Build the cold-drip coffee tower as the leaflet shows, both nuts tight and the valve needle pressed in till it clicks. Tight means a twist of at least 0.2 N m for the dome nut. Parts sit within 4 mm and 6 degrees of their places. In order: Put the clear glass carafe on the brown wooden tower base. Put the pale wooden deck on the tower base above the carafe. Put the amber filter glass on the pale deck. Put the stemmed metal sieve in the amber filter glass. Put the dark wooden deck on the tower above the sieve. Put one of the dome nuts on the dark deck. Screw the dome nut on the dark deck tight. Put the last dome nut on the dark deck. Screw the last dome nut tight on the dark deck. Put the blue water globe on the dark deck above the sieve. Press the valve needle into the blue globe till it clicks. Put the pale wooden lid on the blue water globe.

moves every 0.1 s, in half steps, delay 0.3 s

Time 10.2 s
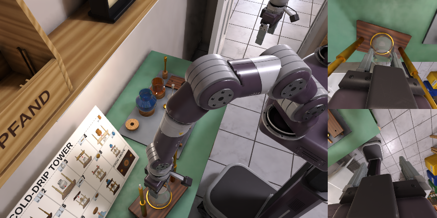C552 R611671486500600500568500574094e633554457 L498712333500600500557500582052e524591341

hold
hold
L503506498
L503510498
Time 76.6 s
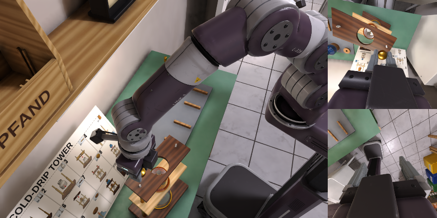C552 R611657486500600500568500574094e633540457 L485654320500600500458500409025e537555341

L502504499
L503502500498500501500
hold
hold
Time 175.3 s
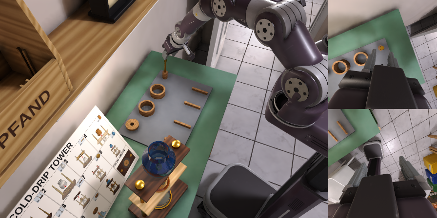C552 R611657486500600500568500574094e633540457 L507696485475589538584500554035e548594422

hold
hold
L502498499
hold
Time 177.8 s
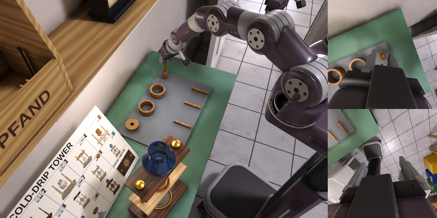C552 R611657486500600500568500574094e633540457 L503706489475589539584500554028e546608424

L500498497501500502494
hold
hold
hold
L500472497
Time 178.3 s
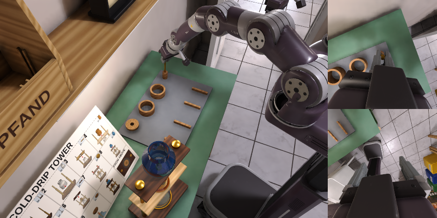C552 R611657486500600500568500574094e633540457 L503706489474588539584500554013e546608424

L500446497
L501436494
L500438487499498498500
L499442467496496498500
L496444444493494498500
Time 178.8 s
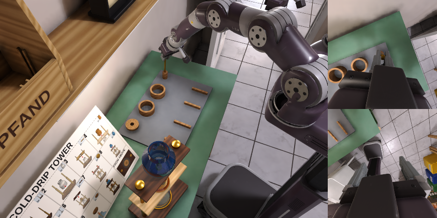C552 R611657486500600500568500574094e633540457 L503701489474588539584500554013e546603423

L497444423488492494500
L497442410484490490500
L496442406484490490500
L498446404484490490500
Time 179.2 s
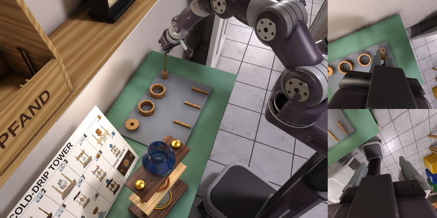C552 R611657486500600500568500574094e633540457 L503690484474589538583501556013e547589419

L498446404488490492500
L498444404492490496500
L498442402493488498500
L498442402496488498500
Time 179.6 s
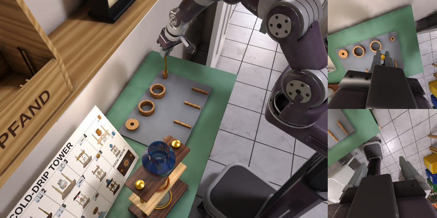C552 R611657486500600500568500574094e633540457 L502676463478594526578501562013e547573410

L497444403497488500500
L495444404496488501500
L495444404497488502500
L497446403498488504500
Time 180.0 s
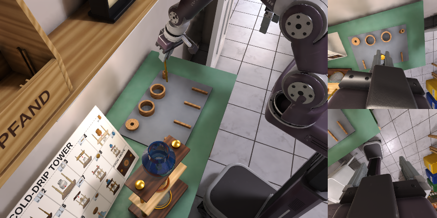C552 R611657486500600500568500574094e633540457 L501663442478595521573502568013e549558397

L494446403498488504500
L492444404498488507500
L492444404497488510500
L495446401496486508500
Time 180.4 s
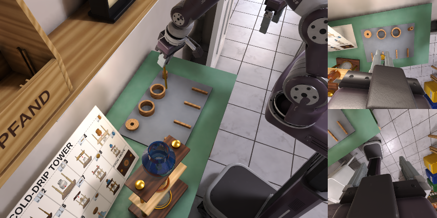C552 R611657486500600500568500574094e633540457 L500653424475595519568504574013e555547383

L495450401495486507500
L494450403495488507500
Re502500499 L496442406494488505500e541472468
Re503500498 L499436406493486501500e538468474
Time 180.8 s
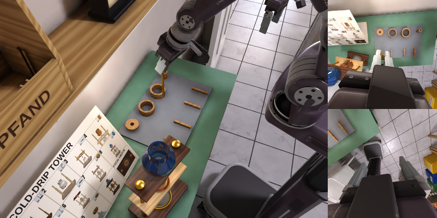C552 R611657486500600500568500574094e633540457 L498641403468593516560507579013e565540371

L500438403492486499500
L499444399490488497500
L500450398489488499500
L502456396492486499500
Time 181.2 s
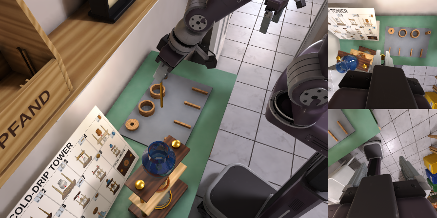C552 R611657486500600500568500574094e633540457 L497627380463592509551512585013e574534363

L500464398502490499500
L500472403513492500500
L498478414521494504500
L497484428523498507500
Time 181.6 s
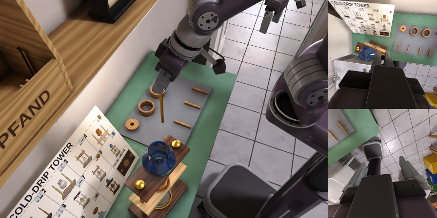C552 R611657486500600500568500574094e633540457 L497616358463593501544516588013e580531360

L495492443518498506500
L498498456511498507500
L500504472
L502508486501498502500
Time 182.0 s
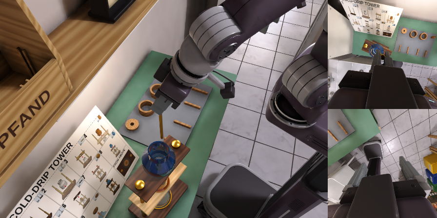C552 R611657486500600500568500574094e633540457 L497612340461591513541504591013e578532356

L502508496
L502508499
hold
hold
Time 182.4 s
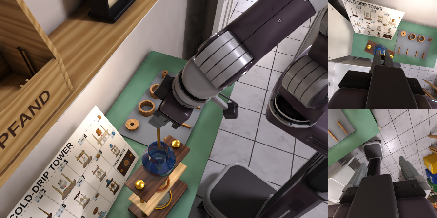C552 R611657486500600500568500574094e633540457 L496613333458589518539500592013e576532353

hold
hold
hold
L502498503
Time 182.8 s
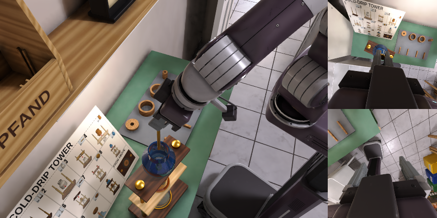C552 R611657486500600500568500574094e633540457 L496614333458589518539500592013e575533352

hold
hold
L503498500
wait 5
L501522502
L500546500
L502562499500500503500
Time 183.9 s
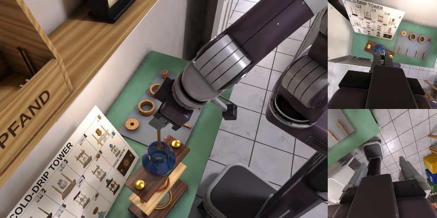C552 R611657486500600500568500574094e633540457 L496614333458589518539500592013e575533352

L503570498501500504500
L505570496
L506566498
L506550501
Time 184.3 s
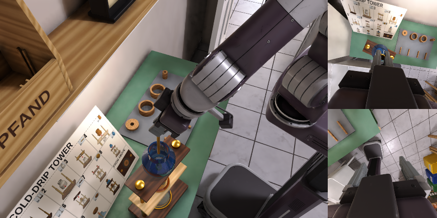C552 R611657486500600500568500574094e633540457 L496621333458589518539500592013e572534350

L504532502
L504522502
L503520500
L500516500
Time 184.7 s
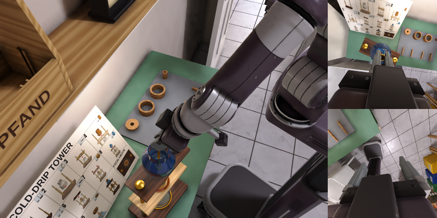C552 R611657486500600500568500574094e633540457 L496636333457588519539500592013e566539347

L500510500
L503504500
hold
hold
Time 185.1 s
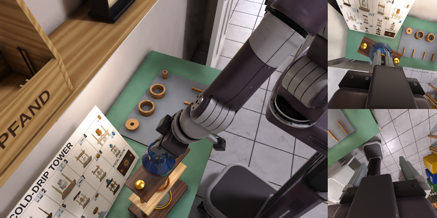C552 R611657486500600500568500574094e633540457 L496642333457588518539500592013e563541346

L500498500
hold
hold
hold
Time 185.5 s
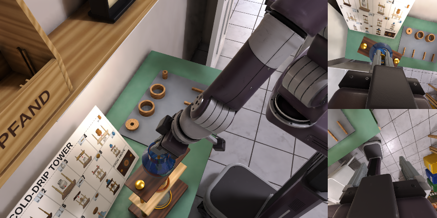C552 R611657486500600500568500574094e633540457 L496642333456588518539501592013e563541346

L503498500500500500519
hold
hold
hold
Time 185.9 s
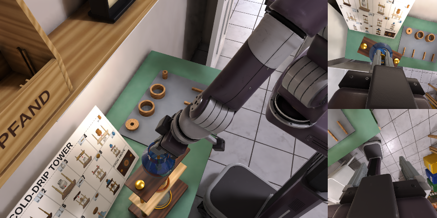C552 R611657486500600500568500574094e633540457 L496642333457588518539500592013e563541346

hold
L510484497
L522466495
L519462498
L507472502
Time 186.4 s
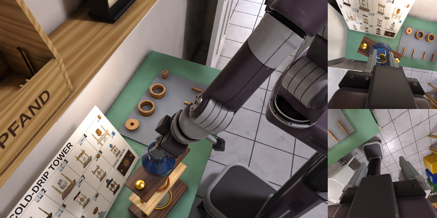C552 R611657486500600500568500574094e633540457 L496642333457588518539500592032e563541346

L489488512496500498500
L474506518492498493500
L468516521487498490500
L469518522483498491540
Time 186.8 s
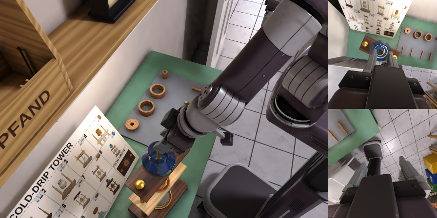C552 R612657486500600500568500574094e633540457 L499635333457588518539501592032e568538348

L470518524481496495540
L473520524481496495540
L472524530485498497517
L469530535490498497500
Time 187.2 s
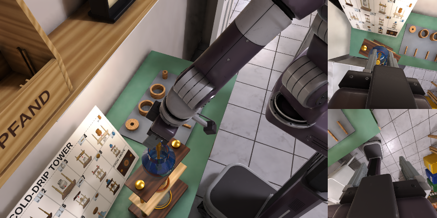C552 R611657486500600500568500574094e633540457 L491639338463593507538508592045e562538350

L470538539498498497500
L472548548502500496500
L476556557505500496500
L484562567506500495500
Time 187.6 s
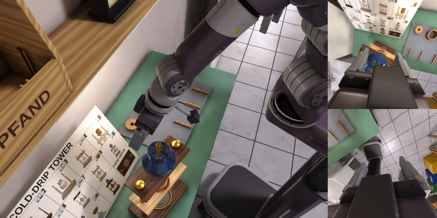C552 R611657486500600500568500574094e633540457 L485644344466594497537516592077e553541354

L492570570507502492500
L499576575507502489500
L505578573506500488500
L506576569504500489500
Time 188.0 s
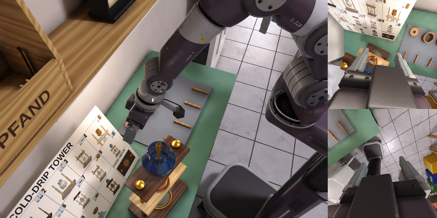C552 R611657486500600500568500574094e633540457 L479659358471596500537512592077e541549358

L505576567503500490500
L504578569504500492500
L498576568503500495500
L490576567503500498500
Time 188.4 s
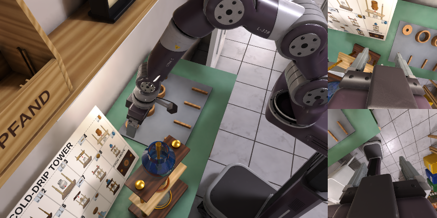C552 R611657486500600500568500574094e633540457 L479677374480598502539506592077e530561366

L482578568506502501500
L481580569507500505500
L481580569506500508500
L482578568507500509500
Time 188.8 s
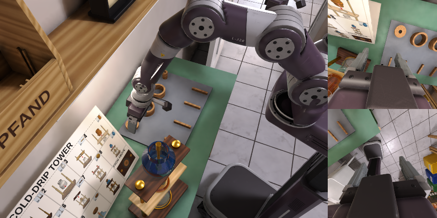C552 R611657486500600500568500574094e633540457 L476694389484599504539503592077e522576376

L483574562507500509500
L484568554
L487558538
L490546523503500500500
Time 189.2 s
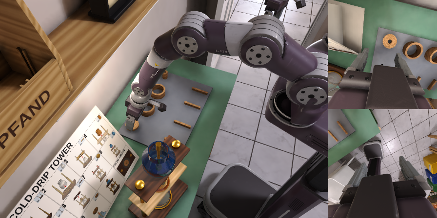C552 R611657486500600500568500574094e633540457 L471712404479598508539501592077e518595386

L493532511
L496520501
L499510498
L500506497
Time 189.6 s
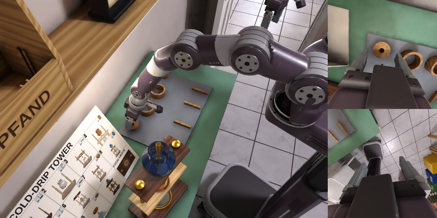C552 R611657486500600500568500574094e633540457 L468725412479597509539500592077e518611391

hold
L502500499
hold
hold
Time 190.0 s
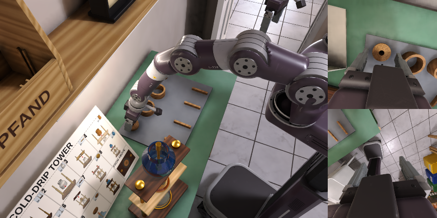C552 R611657486500600500568500574094e633540457 L468728412478597509539500592077e518615390

hold
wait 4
L502508496
L501518494
L499520498
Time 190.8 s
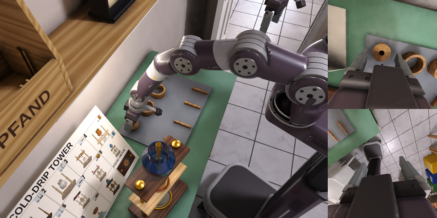C552 R611657486500600500568500574094e633540457 L468728412478597509539500592077e518615390

L498514501
hold
hold
L504498499501500502472
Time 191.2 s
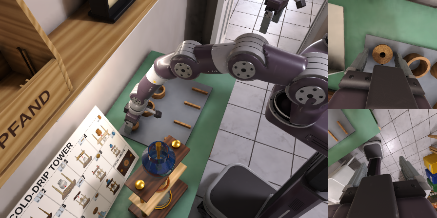C552 R611657486500600500568500574094e633540457 L467732412478597509539500592077e518619390

hold
hold
hold
hold
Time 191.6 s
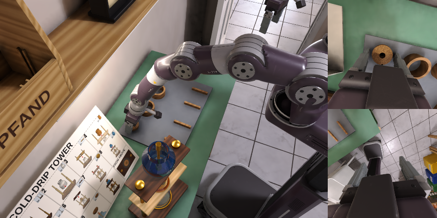C552 R611657486500600500568500574094e633540457 L467732412478597510539500592056e518620390

L500498500500500500493
L502498499500500500504
hold
hold
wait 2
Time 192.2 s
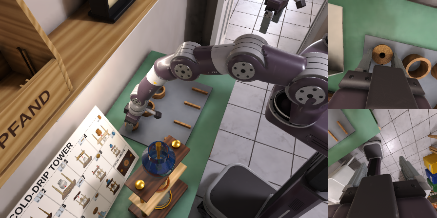C552 R611657486500600500568500574094e633540457 L467732412478597510539500592056e518620390

L500472500
L503446498500498500500
L512430483498494497500
L521422465498492494500
L525414452497490490500
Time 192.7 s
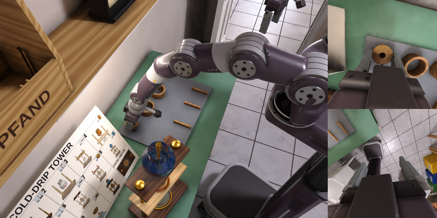C552 R611657486500600500568500574094e633540457 L467730412477597510539500592056e518618390

L526410443496488488500
L526410443496486488500
L528414442496486488500
L529412441497486492500
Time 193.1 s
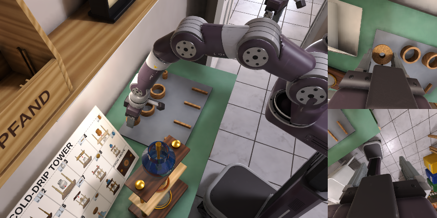C552 R611657486500600500568500574094e633540457 L471711404481598507533499594056e518599387

L530414438499486496500
L530416438499486498500
L527416438500484500500
L527418438500484503500
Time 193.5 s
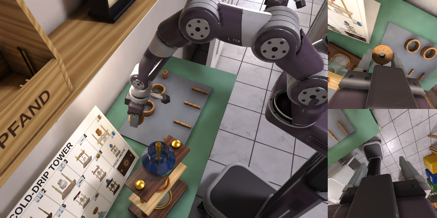C552 R611657486500600500568500574094e633540457 L476694393485599504524500597056e522579380

L527418435500486503500
L524416437499486506500
L522410441501484507500
L519406444499484506500
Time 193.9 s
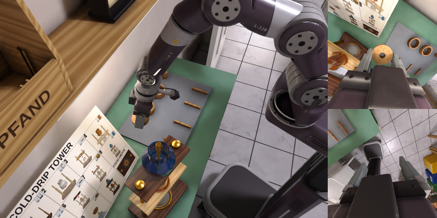C552 R611657486500600500568500574094e633540457 L482674378483598503512499599056e530562371

L518406445499484506500
L519408441500486503500
L520412435497486500500
L521420427499486498500
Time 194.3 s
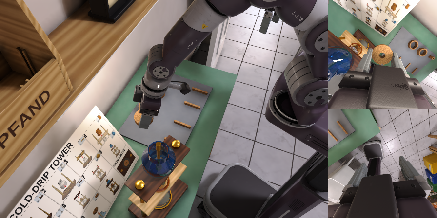C552 R611657486500600500568500574094e633540457 L486654365477597501501499600056e544547363

L526432420499486498500
L528448419499488498500
L527464422499490498500
L523480436496492498500
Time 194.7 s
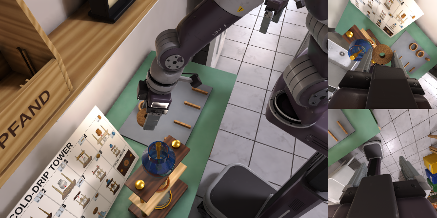C552 R611657486500600500568500574094e633540457 L490636351476597499491499600056e557538357

L518494452496492498500
L513502472
L507508487
L505510496
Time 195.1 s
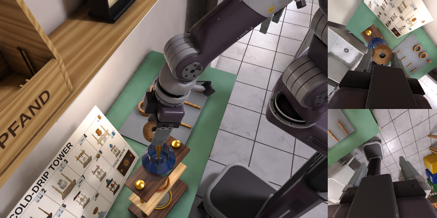C552 R611657486500600500568500574094e633540457 L495629337476597497484499599056e564535353

L504508499500498500500
hold
hold
hold
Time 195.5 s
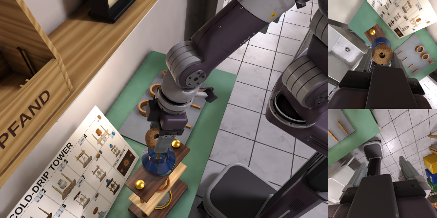C552 R611657486500600500568500574094e633540457 L497631333477597495482501598056e564535352

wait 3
L503500500
L506502501
L507506499
L504508499
L502508499
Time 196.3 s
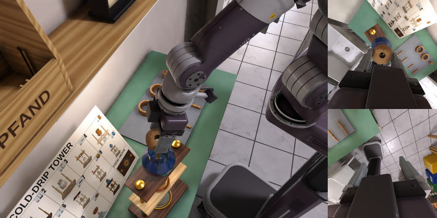C552 R611657486500600500568500574094e633540457 L497632333477597495482500598056e564535352

L502508499
L502508499
L502508499
L503510500
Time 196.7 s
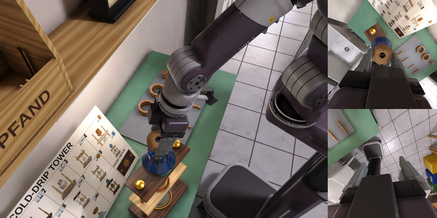C552 R611657486500600500568500574094e633540457 L497634333477597495482500598056e563536352

L503510500
L503508500
L503506500
L503508500
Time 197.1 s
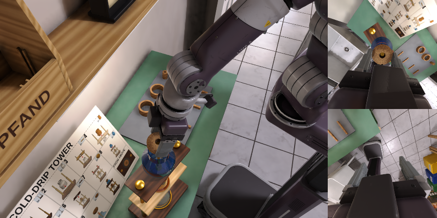C552 R611657486500600500568500574094e633540457 L497636333477597495482500598056e562537351

L503508500
L503508500
L503508500
L503508500
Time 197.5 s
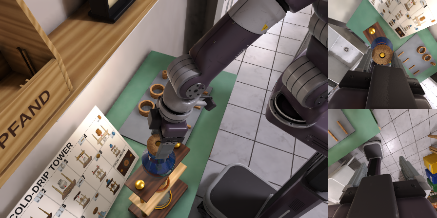C552 R611657486500600500568500574094e633540457 L497639333477597495482500598056e561537351

L502508499
L502508499
L503508500
L503508500
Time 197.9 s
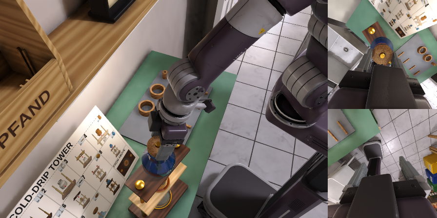C552 R611657486500600500568500574094e633540457 L497641333477597495482500598056e560538351

L503508500
L502508499
L503510500
L503506500
